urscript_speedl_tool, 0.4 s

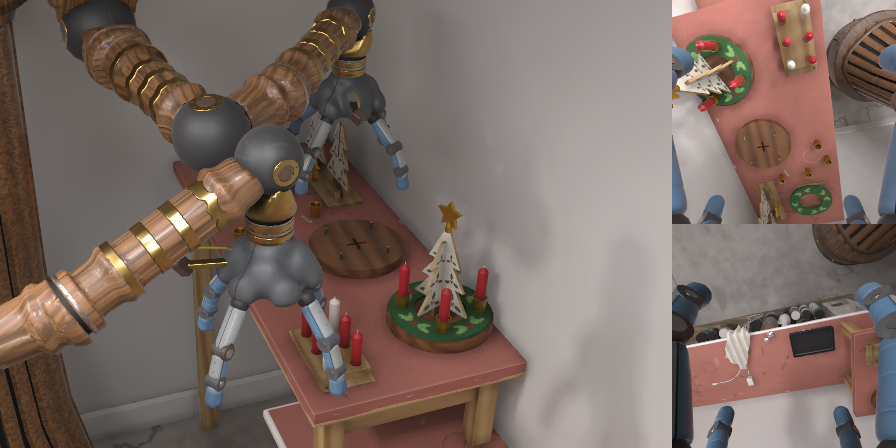R -61 804 1025, 0 100 0, 57 0 82, 195, tips 0 -110 179, 109 0 179, 0 109 179, -109 0 179. L 42 807 1571, 0 100 -1, -59 -1 -81, 195, tips 0 126 168, 123 0 170, 0 -126 168, -126 0 168. Base. Camera 1147, 2 51 86, 100 -3 0

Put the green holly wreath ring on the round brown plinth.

speedl(in_tool([-0.001, 0.001, 0.001, 0.00, 0.00, 0.00]), a=5) # right
rq_move(0) # right
set_thumb([0.000, 0.000, 0.000]) # right
set_index([0.000, 0.000, 0.000]) # right
set_middle([0.000, 0.000, 0.000]) # right
set_ring([0.000, 0.000, 0.000]) # right
speedl(in_tool([-0.177, -0.115, 0.101, -0.01, -0.01, 0.07]), a=5) # left
rq_move(0) # left
set_thumb([0.000, 0.002, 0.000]) # left
set_index([0.002, 0.000, 0.001]) # left
set_middle([0.000, 0.000, 0.002]) # left
set_ring([0.000, 0.000, 0.002]) # left
set_base([0.000, 0.000, 0.000])
